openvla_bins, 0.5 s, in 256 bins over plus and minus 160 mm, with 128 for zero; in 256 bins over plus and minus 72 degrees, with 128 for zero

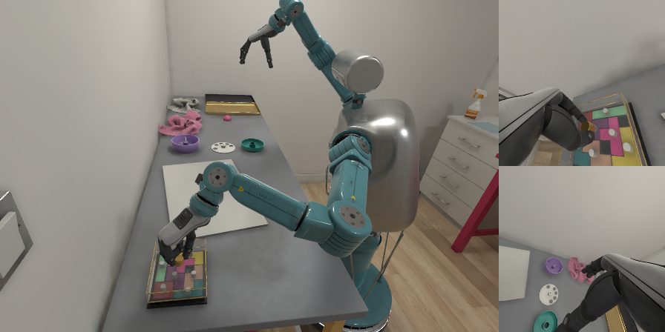R 26 -392 1043, -7 87 50, -91 -26 32, 96, tips 15 -12 123, 21 106 124, 4 106 125. L -165 214 638, -8 87 49, 76 -27 59, 8, tips 16 -30 124, 16 -61 126, 7 -45 62. Camera 584, 7 -87 -50

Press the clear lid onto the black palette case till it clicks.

128 128 128 128 128 128 255 128 128 128 128 128 128 128 128 128 128 131 131 128 130 129 0 128 128 128 128 128 128 128 128 128
